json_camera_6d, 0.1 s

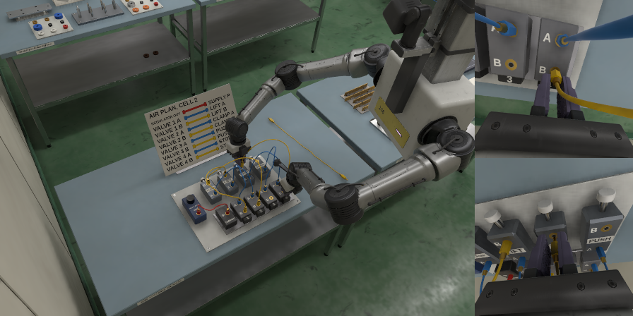R 12 10 1762, 8 79 60, 84 -38 38, 14. L 209 134 1673, -18 47 86, 84 -38 38, 14. Base. Camera 1422, 4 -65 -76
{"right": {"position": [0.012, 0.010, 1.762], "rotation": [-0.530, -0.478, 0.700, 0.844, -0.378, 0.381], "gripper": 0.014}, "left": {"position": [0.209, 0.134, 1.673], "rotation": [-0.508, -0.796, 0.330, 0.843, -0.379, 0.382], "gripper": 0.014}, "base": [0.000, 0.000, 0.000]}

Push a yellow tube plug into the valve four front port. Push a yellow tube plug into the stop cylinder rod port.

{"right": {"position": [0.012, 0.002, 1.751], "rotation": [-0.534, -0.528, 0.661, 0.844, -0.379, 0.379], "gripper": 0.012}, "left": {"position": [0.209, 0.134, 1.673], "rotation": [-0.508, -0.795, 0.331, 0.843, -0.379, 0.383], "gripper": 0.012}, "base": [0.000, 0.000, 0.000]}
